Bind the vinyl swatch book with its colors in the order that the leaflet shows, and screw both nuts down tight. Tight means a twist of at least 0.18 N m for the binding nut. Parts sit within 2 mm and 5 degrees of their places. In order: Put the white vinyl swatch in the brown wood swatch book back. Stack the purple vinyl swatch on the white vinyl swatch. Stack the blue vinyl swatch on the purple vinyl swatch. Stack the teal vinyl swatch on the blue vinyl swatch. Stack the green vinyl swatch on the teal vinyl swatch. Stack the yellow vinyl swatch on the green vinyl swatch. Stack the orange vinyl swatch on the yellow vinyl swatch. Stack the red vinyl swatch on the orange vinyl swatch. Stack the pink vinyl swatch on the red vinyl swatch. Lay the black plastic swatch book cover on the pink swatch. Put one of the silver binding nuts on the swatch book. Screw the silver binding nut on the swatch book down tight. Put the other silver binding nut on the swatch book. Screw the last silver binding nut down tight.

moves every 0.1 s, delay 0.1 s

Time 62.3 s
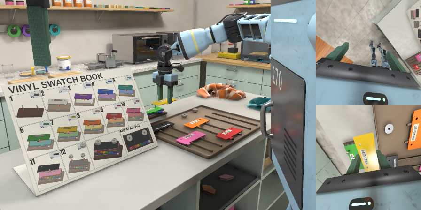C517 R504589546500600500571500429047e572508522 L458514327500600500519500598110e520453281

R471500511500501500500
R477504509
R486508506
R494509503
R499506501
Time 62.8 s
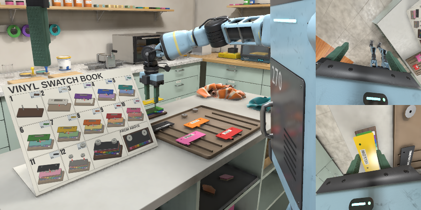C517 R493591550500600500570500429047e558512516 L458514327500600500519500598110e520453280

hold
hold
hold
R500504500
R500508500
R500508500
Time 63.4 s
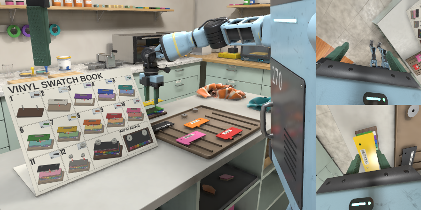C517 R493593550500600500570500429047e558513516 L458514327500600500519500598110e520453280

R500506500
R500506500
R500506500
R500507500
R500509500
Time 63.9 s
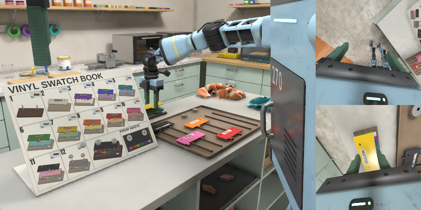C517 R493597550500600500570500429047e557515515 L458514327500600500519500598110e520453280

R499509500
R499508499
R500507499
R500504500
hold
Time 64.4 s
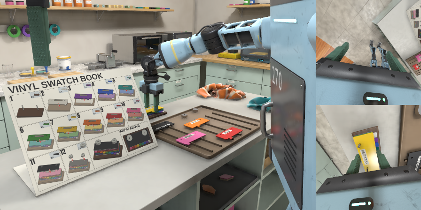C517 R493601550500600500570500429047e555518514 L458514327500600500519500598110e520453280

hold
hold
R500502501500500500514
R500502501500500500511
hold
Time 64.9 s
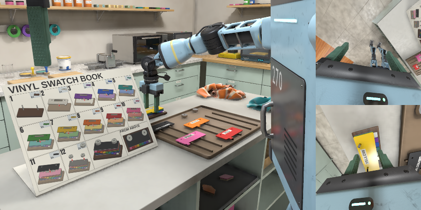C517 R493601550500600500570500429059e555518514 L458514327500600500519500598110e520453280

hold
hold
R501500501
R501493501
R501482500
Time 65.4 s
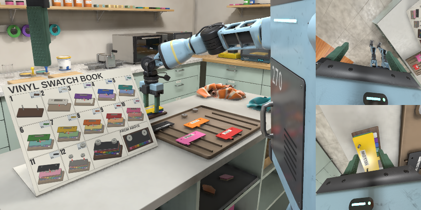C517 R493600550500600500570500429058e556517515 L458514327500600500519500598110e520453280

R507476495
R519479487
R532487481e544481517
R541496475
R545501470
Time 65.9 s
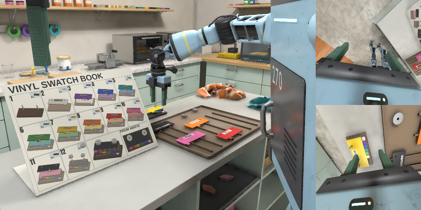C517 R506591542499600501570501429058e575508522 L458514327499600500519500598110e520452281

R546505467499499499500
R545503467
R547502468
R545502470500500500500
R540503474
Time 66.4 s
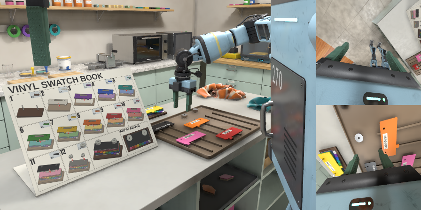C517 R531593525500600501571501429058e603510524 L458514327500600500519500598110e520453281

R533506478
R525512482499499499500
R516515488
R507515495
R501511499
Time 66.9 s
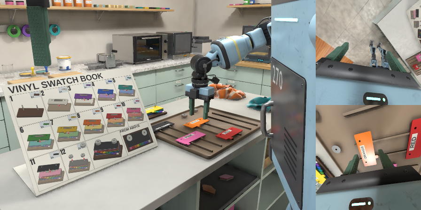C517 R543599517500600500571500430058e612511523 L458514327500600500519500598110e520453281

hold
hold
R500500500
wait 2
R496502501500501500500
R494505502
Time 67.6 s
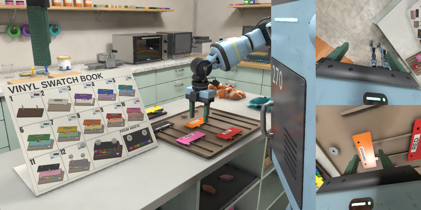C517 R543600516500600500571500430058e611511523 L458514327499600500519500598110e520452281

R495507501
R497508500
R499508501
R500507501
hold
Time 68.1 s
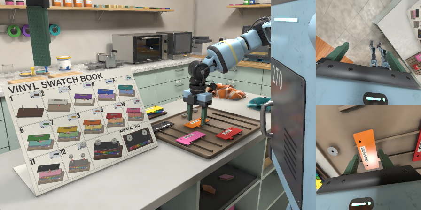C517 R541604517500600500571500429058e607511524 L458514327500600500519500598110e520453281

hold
hold
R500500500500500500460
R500500500500500500460
R500500500500500500460
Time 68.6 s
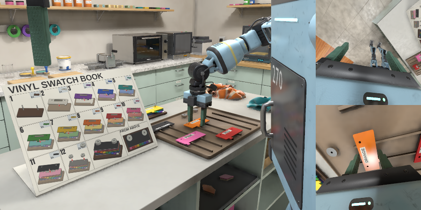C517 R541605517500600500571500429047e607511524 L458514327500600500519500598110e520452281

R500500500500500500490
R500500500500500500490
R500500500500500500490
R499495500
R498485500
R490479505
R478480515
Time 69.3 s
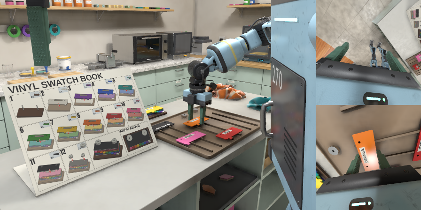C517 R540600517500600500571500429047e608511524 L458514327500600500519500598110e520452281

R466484523
R459489527
R457491528
R457491528
R458491528e457494496
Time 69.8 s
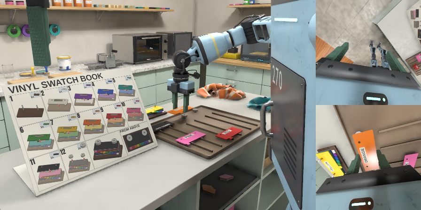C517 R520593531501600499571499429047e589510524 L458514327500600500519500598110e520453281

R459491526e456495494
R461492525
R467495525501501500500
R471496523
R477500519
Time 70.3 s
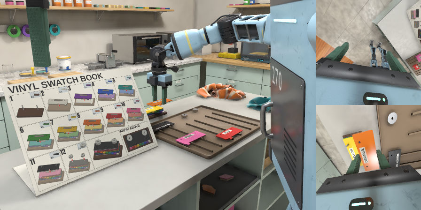C517 R499589545500600500570500429047e566510519 L458514327499600500519500598110e520453280

R484505514
R492509507
R497508502
R500504501
hold
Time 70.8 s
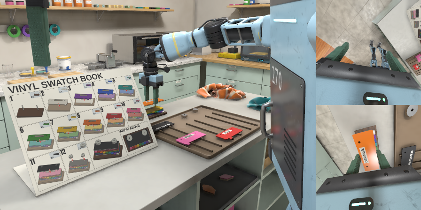C517 R493592550500600500570500429047e558513516 L458514327500600500519500598110e520453280

hold
hold
R499502499
R498505498
R498506498
R499505499
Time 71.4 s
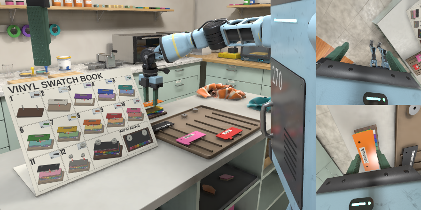C517 R492594549500600500570500429047e557514516 L458514327500600500519500598110e520453280

hold
R500501500
R500501500
hold
hold
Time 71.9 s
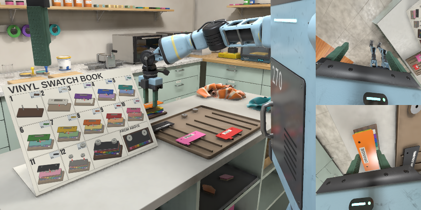C517 R492595549500600500570500429047e557515515 L458514327500600500519500598110e520453280

hold
R500501500
R501503501
R500505501
R499506500
R499507500
R499506500
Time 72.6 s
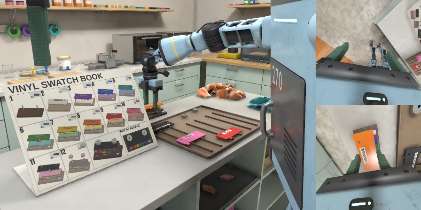C517 R492597549500600500570500429047e556516515 L458514327500600500519500598110e520453280

R500507500
R500508500
R500509500
R500510500
R500509500
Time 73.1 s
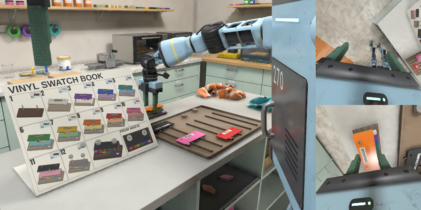C517 R492599549500600501570501429047e555517514 L459514327500600500519500598110e520453281

hold
hold
hold
R500503500500500500515
R500503500500500500512
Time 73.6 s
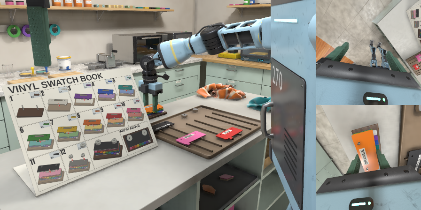C517 R492600549500600500570500429047e555518514 L458514327500600500519500598110e520453280

hold
hold
hold
R500501500
R500500500
R501497500500499500500
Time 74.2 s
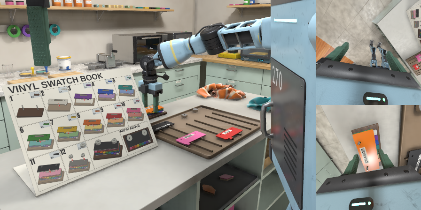C517 R492600549500600500570500429058e555518514 L458514327500600500519500598110e520453280

R502495500
hold
R500499500
hold
hold
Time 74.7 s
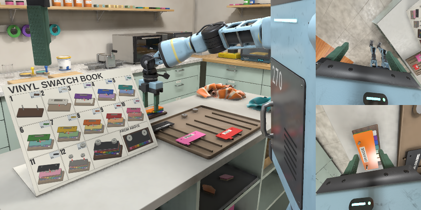C517 R492599549500600500571500429058e556517514 L458514327499600500519500598110e520453280

R500500500500500500460
R500500500500500500460
R500500500500500500460
R500500500500500500461
hold
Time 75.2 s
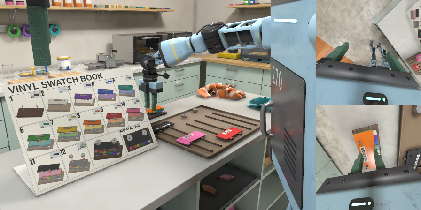C517 R492599549500600500571500429017e556517514 L458514327499600500519500598110e520453280

hold
hold
hold
R500501500
R500502500
R500503500
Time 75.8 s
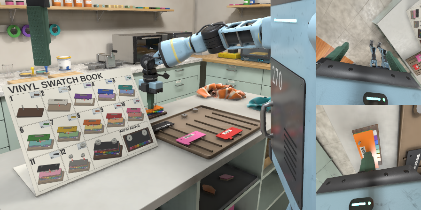C517 R492599549500600500571500429000e556517514 L458514327499600500519500598110e520453280

R500503500
R500504500
R500505499
R501507499
hold
hold
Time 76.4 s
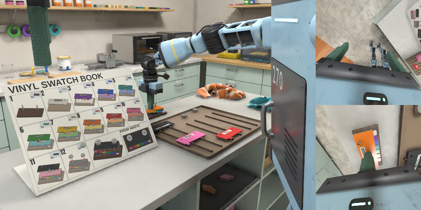C517 R492599549499600500570501429000e556517514 L458514327500600500519500598110e520453281

R501503499499500499540
R501498499499500499540
R502488498500500500540
R504478497500500501540
R515481489500500500529
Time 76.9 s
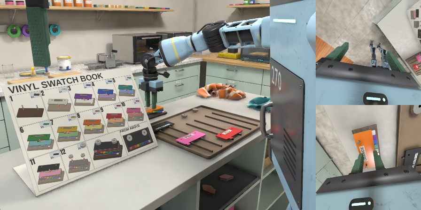C517 R493594548500600500570500429043e559514517 L458514327499600500519500598110e520453280

R526489479
R534495474
R539498471e547490513
R543501467
R544504464
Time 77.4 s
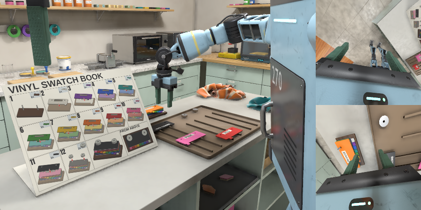C517 R512591534500600501570501429058e583509524 L458514327500600500519500598110e520453280

R545504465
R544503466
R543502466
R541502466
R541503467
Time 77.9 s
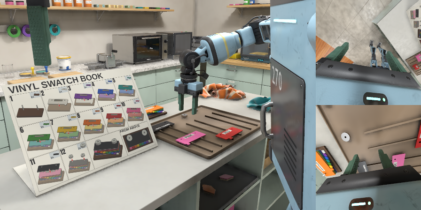C517 R536593515500600501570501429058e607511524 L458514327500600500519500598110e520453280

R543503467
R544504467e539503490
R543505468e537504488
R539504471e533503487
R537504473
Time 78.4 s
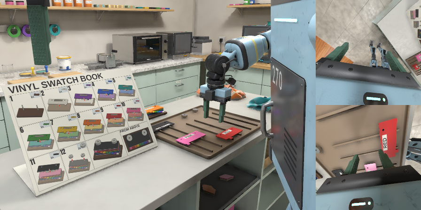C517 R559595497500600500570500429058e628512518 L458514327500600500519500598110e520453280

R529506477
R521510482498499499500
R513512489499499499500
R505512496
R501509499501500501500
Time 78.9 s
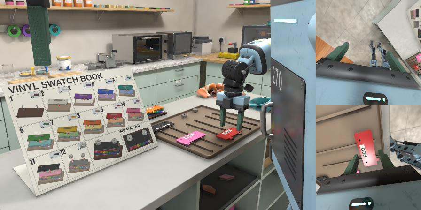C517 R569600489501600500571499430058e633511516 L458514327499600500519500598110e520453280

hold
R500500500500500500500
hold
hold
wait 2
R498502501e495497503
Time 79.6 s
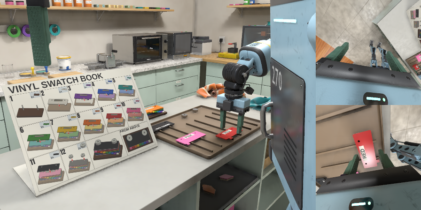C517 R569601489500600500571500430058e633511516 L458514327500600500519500598110e520453280

R497504503500501500500e491497504
R498506502e491497504
R499507501e492496504
R500507500e492496504
R500505500
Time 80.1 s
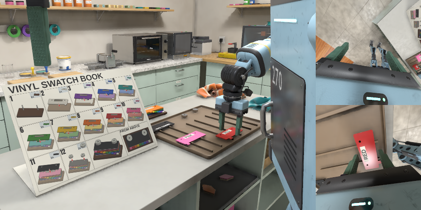C517 R568604490500600500570500429058e628509518 L458514327500600500519500598110e520453280

R500503500
hold
hold
hold
R501500500500500500460
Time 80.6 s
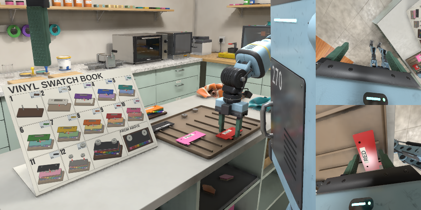C517 R568605490500600500570500429058e627509518 L458514327500600500519500598110e520453281

R501500500500500500460
R500500500500500500460
R500500500500500500490
R500500500500500500490
R500500500500500500490
R499494501
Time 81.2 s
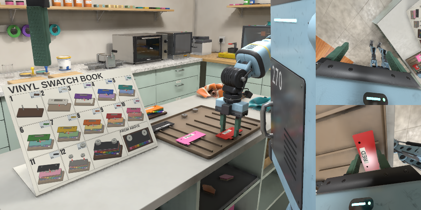C517 R568605490500600500570500429047e627509518 L458514327500600500519500598110e520453280

R497483503
R487479509
R475484518
R465491526
R459494531
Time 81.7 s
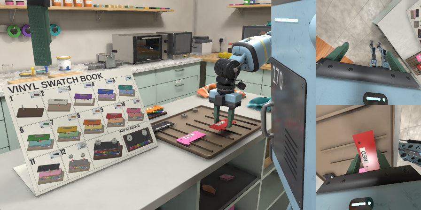C517 R558597497500600500570500429047e625509519 L458514327499600500519500598110e520453280

R458495533
R459495533
R459494533
R458493533
R458493533
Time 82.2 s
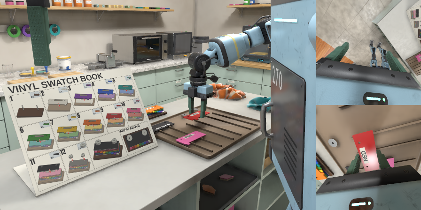C517 R535594516500600500570500429047e606510524 L458514327499600500519500598110e520453281

R458494531
R459495530
R460496531e460498499
R460496532
R460495533
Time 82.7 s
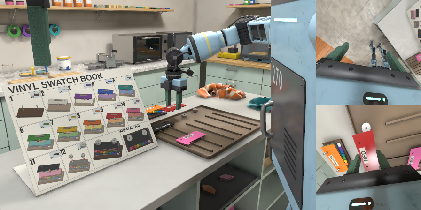C517 R512590533500600500570500429047e585510524 L458514327499600500519500598110e520452281

R464498530
R466496528
R470497524
R475500519
R483504513
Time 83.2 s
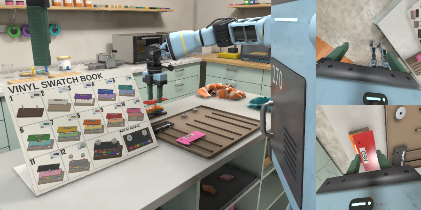C517 R494589547500600500570500429047e563513518 L458514327499600500519500598110e520452281

R493509507
R499509503
R500505501
hold
hold
